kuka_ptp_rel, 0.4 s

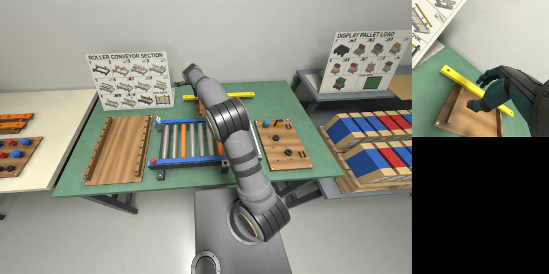R joints -28 42 -15 68 -19 36 45, 656 153 953, 9 -2 -100, 97 -21 9, 41, tips 13 13 105, 20 66 105, 5 66 105. Torso joints 504. Base. Camera 11 154 1465, 57 -4 -82, -7 -100 0

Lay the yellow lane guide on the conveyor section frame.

PTP_REL {A1 18.84, A2 11.11, A3 12.76, A4 -12.75, A5 5.65, A6 -4.95, A7 -22.80}
